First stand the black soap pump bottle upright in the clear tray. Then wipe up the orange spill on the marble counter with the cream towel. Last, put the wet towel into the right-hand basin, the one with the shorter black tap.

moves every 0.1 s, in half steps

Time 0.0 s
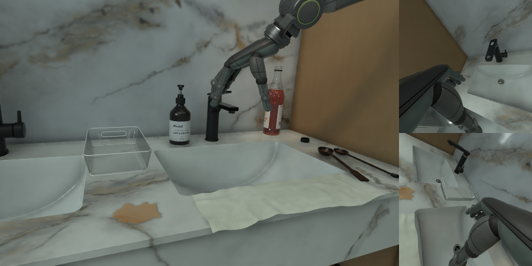C515 R526519410500600500409500541114t518487647i525624648m505625649r485625645l467623622e629432394 L409467321500600500591500459114t518513647i525376648m505376649r485375645l467377622e463476262

R502496496 L502498496
R496494498500504500500t500503501i500496501m500496500r500496500l500497501
R487490500500512503500t500504501i500498501m500499500r500495500l500497502
R474484505499522506500t500518504i500491503m500495501
R462480510499532508500t500501500i500499500m500498500r500499500l500501500
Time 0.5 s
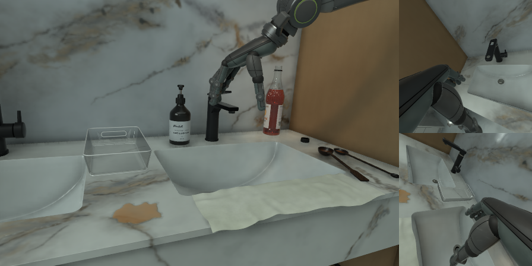C515 R524518411499600499412499548104t518498650i525618650m505621650r485620645l466620624e629435394 L409467321500600500591500459114t518513647i525376648m505376649r485375645l467377622e463476262

R456478515499540511500t500507502i500496501m500498500l500499500
R451480518500544516500t500513502i500494501m500496500
R450482521501546517500t500499500i500501500m500499500
R449486522502546519500t500491498i500504499
R450490524502548522500t500487497
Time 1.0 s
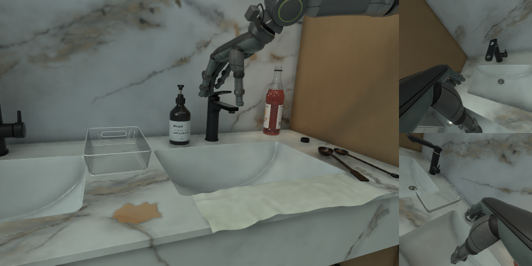C515 R513515415488599500430492571105t518496649i525618650m505619649r485621645l467615626e625452394 L409467321500600500591500459114t518513647i525376648m505376649r485375645l467377622e463476262

R454494526502548522500i500502499m500501500
R458494528503548523500
R463496527503546523500
R466496524503546523500
R469498525503546523500
